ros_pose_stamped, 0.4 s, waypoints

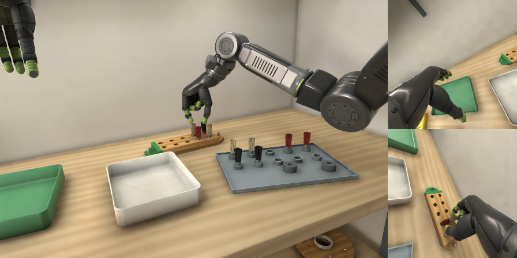R 575 -286 90, 0 0 -100, 96 30 0, 15, tips 15 26 124, 15 68 125, 6 43 74, -10 40 66, -21 39 60. L 580 109 288, 0 0 -100, -98 22 0, 96, tips 15 12 123, 21 -106 124, 4 -106 125, -13 -107 122, -28 -104 102. Camera 62 254 322, 66 -67 -33, -73 -68 -7
right_pose: {position: {x: 0.5754, y: -0.2863, z: 0.0899}, orientation: {x: 0.593, y: 0.805, z: 0.001, w: 0.001}}
right_gripper: {position: 0.0145}
right_thumb: {thumb_x: 0.0154, thumb_y: 0.0259, thumb_z: 0.1241}
right_index: {index_x: 0.0154, index_y: 0.0676, index_z: 0.1254}
right_middle: {middle_x: 0.0065, middle_y: 0.0433, middle_z: 0.0742}
right_ring: {ring_x: -0.0101, ring_y: 0.0399, ring_z: 0.0661}
right_little: {little_x: -0.0214, little_y: 0.0391, little_z: 0.0596}
left_pose: {position: {x: 0.5801, y: 0.1089, z: 0.2876}, orientation: {x: -0.626, y: 0.779, z: -0.001, w: 0.001}}
left_gripper: {position: 0.0960}
left_thumb: {thumb_x: 0.0150, thumb_y: 0.0120, thumb_z: 0.1231}
left_index: {index_x: 0.0211, index_y: -0.1056, index_z: 0.1242}
left_middle: {middle_x: 0.0040, middle_y: -0.1062, middle_z: 0.1253}
left_ring: {ring_x: -0.0126, ring_y: -0.1069, ring_z: 0.1215}
left_little: {little_x: -0.0281, little_y: -0.1044, little_z: 0.1022}

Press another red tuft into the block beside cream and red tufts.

right_pose: {position: {x: 0.4418, y: -0.3423, z: 0.1099}, orientation: {x: 0.729, y: 0.685, z: -0.001, w: 0.001}}
right_gripper: {position: 0.0150}
right_thumb: {thumb_x: 0.0154, thumb_y: 0.0260, thumb_z: 0.1241}
right_index: {index_x: 0.0159, index_y: 0.0668, index_z: 0.1253}
right_middle: {middle_x: 0.0065, middle_y: 0.0434, middle_z: 0.0744}
right_ring: {ring_x: -0.0101, ring_y: 0.0400, ring_z: 0.0660}
right_little: {little_x: -0.0212, little_y: 0.0391, little_z: 0.0597}
left_pose: {position: {x: 0.5797, y: 0.1088, z: 0.2879}, orientation: {x: -0.626, y: 0.780, z: 0.000, w: 0.001}}
